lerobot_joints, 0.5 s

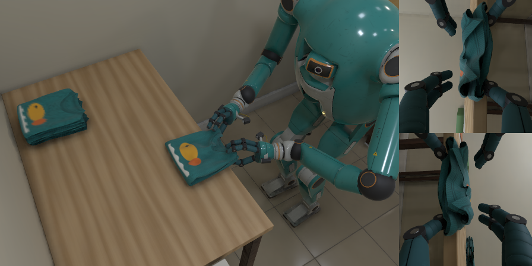R joints 16 17 -26 111 -35 -13 46, 511 -55 819, 90 43 0, 0 0 100, 46, tips 0 -31 145, 12 31 146, -12 31 146. L joints 64 49 -91 113 -57 -68 116, 510 57 818, 91 -42 0, 0 -1 -100, 46, tips 0 32 145, 12 -31 147, -12 -32 147. Torso joints 427. Base. Camera 956 640 1793, -32 -56 -76, -87 49 0
{"right_j1.pos": 15.6, "right_j2.pos": 17.1, "right_j3.pos": -26.2, "right_j4.pos": 111.4, "right_j5.pos": -35.3, "right_j6.pos": -12.9, "right_j7.pos": 46.3, "right_grip.pos": 36, "right_thumb_x.pos": 0.0, "right_thumb_y.pos": -31.5, "right_thumb_z.pos": 145.1, "right_index_x.pos": 11.5, "right_index_y.pos": 31.1, "right_index_z.pos": 146.2, "right_middle_x.pos": -11.5, "right_middle_y.pos": 31.5, "right_middle_z.pos": 146.3, "left_j1.pos": 63.8, "left_j2.pos": 49.5, "left_j3.pos": -91.4, "left_j4.pos": 113.0, "left_j5.pos": -56.7, "left_j6.pos": -68.1, "left_j7.pos": 116.0, "left_grip.pos": 37, "left_thumb_x.pos": 0.0, "left_thumb_y.pos": 32.0, "left_thumb_z.pos": 145.2, "left_index_x.pos": 11.5, "left_index_y.pos": -31.4, "left_index_z.pos": 146.5, "left_middle_x.pos": -11.5, "left_middle_y.pos": -31.5, "left_middle_z.pos": 146.5, "t1.pos": 426.6, "forward.pos": 0.0, "left.pos": 0.0, "turn_left.pos": 0.0}

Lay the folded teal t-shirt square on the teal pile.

{"right_j1.pos": 15.7, "right_j2.pos": 17.2, "right_j3.pos": -26.2, "right_j4.pos": 111.4, "right_j5.pos": -35.2, "right_j6.pos": -12.9, "right_j7.pos": 46.3, "right_grip.pos": 31, "right_thumb_x.pos": 0.0, "right_thumb_y.pos": -27.1, "right_thumb_z.pos": 145.3, "right_index_x.pos": 11.5, "right_index_y.pos": 26.8, "right_index_z.pos": 146.5, "right_middle_x.pos": -11.5, "right_middle_y.pos": 26.6, "right_middle_z.pos": 146.1, "left_j1.pos": 63.8, "left_j2.pos": 49.5, "left_j3.pos": -91.4, "left_j4.pos": 113.1, "left_j5.pos": -56.6, "left_j6.pos": -68.1, "left_j7.pos": 116.0, "left_grip.pos": 31, "left_thumb_x.pos": 0.0, "left_thumb_y.pos": 28.3, "left_thumb_z.pos": 144.7, "left_index_x.pos": 11.5, "left_index_y.pos": -26.9, "left_index_z.pos": 146.4, "left_middle_x.pos": -11.5, "left_middle_y.pos": -26.9, "left_middle_z.pos": 146.3, "t1.pos": 426.7, "forward.pos": 0.1, "left.pos": 0.0, "turn_left.pos": 0.0}
